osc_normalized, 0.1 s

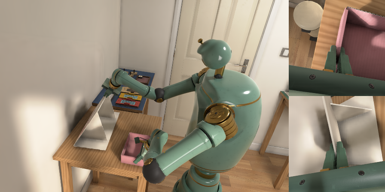R 660 -194 249, 48 -34 -81, -87 -5 -49, 3. L 398 98 35, 50 -1 -86, -1 -100 0, 6. Base. Camera 291 999 910, 10 -88 -46, -98 -15 9

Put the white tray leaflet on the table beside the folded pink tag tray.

[-0.012, -0.032, 0.072, -0.002, 0.006, 0.108, 0.99, 0.000, 0.000, 0.000, 0.000, 0.000, 0.000, 1.00, 0.000, 0.000, 0.000]
